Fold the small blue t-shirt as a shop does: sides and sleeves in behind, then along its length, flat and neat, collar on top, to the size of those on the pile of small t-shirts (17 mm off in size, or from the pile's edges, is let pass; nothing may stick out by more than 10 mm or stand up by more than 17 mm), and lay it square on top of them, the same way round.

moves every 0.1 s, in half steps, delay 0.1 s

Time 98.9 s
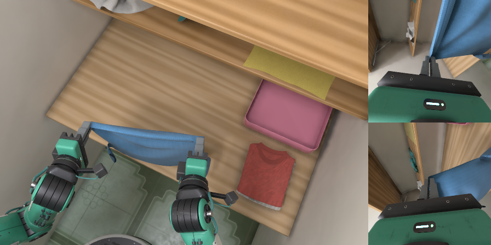C568 R512705319513540591494592460004e531747208 L435704331513541590494591460004e380760270

hold
hold
hold
R496498500 L493498499
R494498501
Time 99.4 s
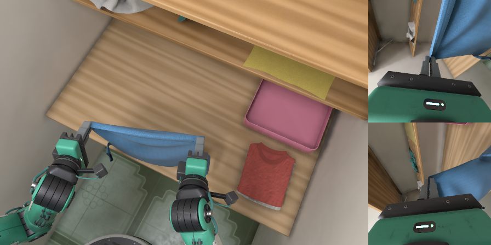C568 R512705319513540591494592460004e531747208 L435704331513540591494592460004e380761270

L494500501
hold
hold
hold
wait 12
R497504504 L498504501
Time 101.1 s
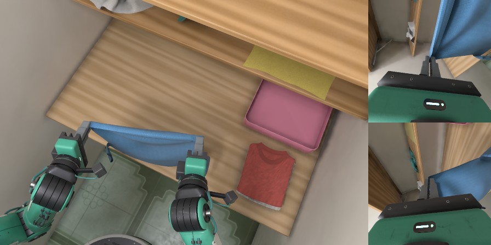C568 R512705319513540591494592460004e530747208 L435704331513540591494592460004e380761270

R495510509e489508505 L498510505
R496516511e486510504 L498516510
R498518514e489506501 L498520514
R500520520500500500500 L500522518498500501500
R501518522 L501520522
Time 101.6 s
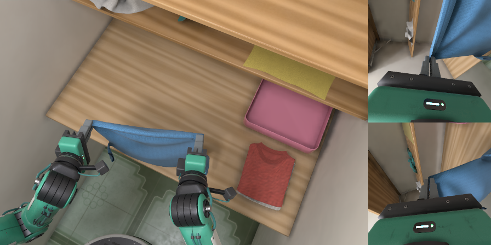C568 R512710323513541590494591460004e528749208 L435709334513541590494591460004e376762269

R502516528 L502518528
R503514534497502499500 L503516534499500498500
R504516538 L503516539
R505516539 L504518540498500501500
R504518540 L504518540
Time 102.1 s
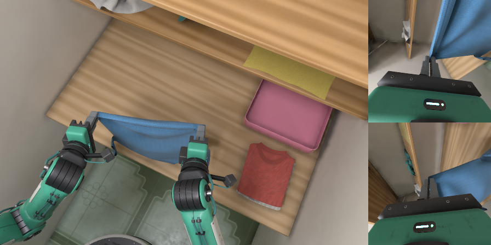C568 R513715333514542590494591459004e526749213 L437714344513542590494591458004e374762271

R504518540500500500500 L504518540
R504522542498500501500e488500526 L504524540499500498500
R505526544e486500527 L504528542497500499500
R505528544498500501500e488500526 L503530545
R505530544e489498527 L503530545498500501500
